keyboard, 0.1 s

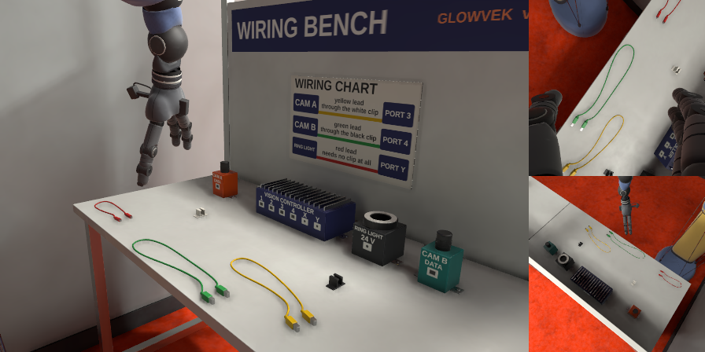R -227 225 932, -15 94 29, 29 -24 93, 152, tips 0 -92 177, 15 90 178, -15 90 178. Base. Camera 518, 0 28 96, 100 -1 0

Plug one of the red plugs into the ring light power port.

> a8 f11 w9 e1 j1
